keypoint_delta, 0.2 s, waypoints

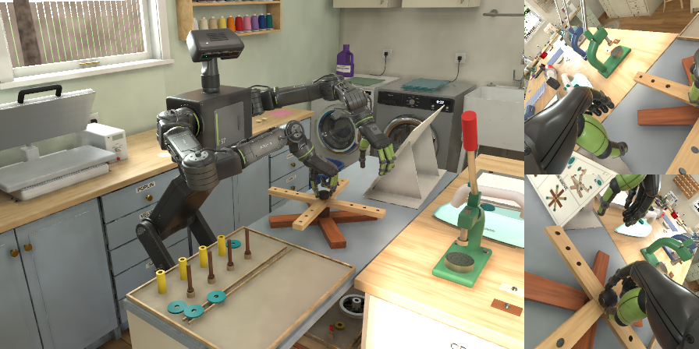R 180 564 1282, 0 100 0, 100 0 -9, 13, tips 7 28 124, 23 67 126, 6 44 70, -10 40 63, -21 40 57. L 341 508 1347, 0 100 0, -57 0 82, 65, tips 15 -7 125, 21 -86 125, 4 -86 126, -12 -87 122, -27 -89 109. Base. Camera 663, -1 36 93, 100 2 0

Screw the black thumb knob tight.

R499499500496501501505501499t508496500i492503500m500500500r500500500l500500500 L500500500498500504502499496t500500500i500500500m500499499r500500500l499500500 B499500500
